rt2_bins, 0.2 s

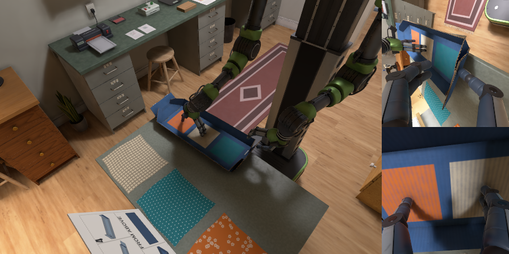R 504 -264 16, 1 1 -100, -8 100 0, 126, tips 0 -75 145, 12 74 146, -12 74 146. L 425 64 110, 17 -69 -70, -16 68 -71, 51, tips 0 33 145, 12 -34 147, -12 -34 147. Base. Camera 1009 342 950, -40 -50 -77, -72 69 -7

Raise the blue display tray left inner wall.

0 128 128 128 128 128 128 19 128 128 128 128 128 128 128 128 128 127 142 118 120 127 130 151 128 129 128 128 128 128 128 128 128 128 128 128
